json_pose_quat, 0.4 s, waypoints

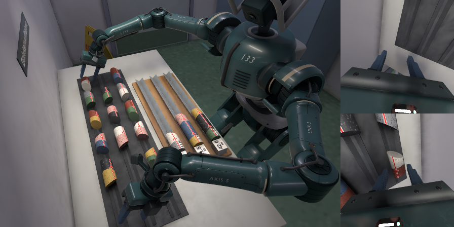R 633 -455 59, 48 0 -88, 88 0 48, 51. L 620 322 115, 49 -1 -87, -87 0 -49, 56. Base. Camera 623 591 732, -27 -66 -70, -92 39 -1
{"right": {"position": [0.633, -0.455, 0.059], "rotation": [0.176, 0.684, 0.685, 0.177], "gripper": 0.051}, "left": {"position": [0.620, 0.322, 0.115], "rotation": [0.176, -0.685, 0.683, -0.181], "gripper": 0.056}, "base": [0.000, 0.000, 0.000]}

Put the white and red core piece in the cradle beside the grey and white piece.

{"right": {"position": [0.651, -0.456, 0.028], "rotation": [0.177, 0.685, 0.684, 0.177]}}
